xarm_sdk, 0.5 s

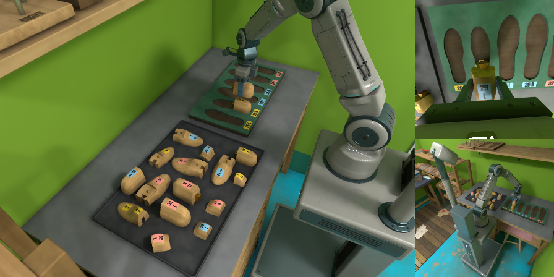R 501 -203 117, 0 0 -100, 1 -100 0, 50. Base. Camera 202 727 802, 31 -63 -71, -90 -44 0
arm.set_servo_cartesian([501.1, -203.0, 116.5, -179.7, 0.0, 0.6])
arm.set_gripper_position(384)
base.move(0.0, 0.0, 0.0)

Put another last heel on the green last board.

arm.set_servo_cartesian([498.8, -275.5, 66.5, -180.0, -0.1, 0.5])
arm.set_gripper_position(353)
base.move(0.1, 0.0, 0.0)
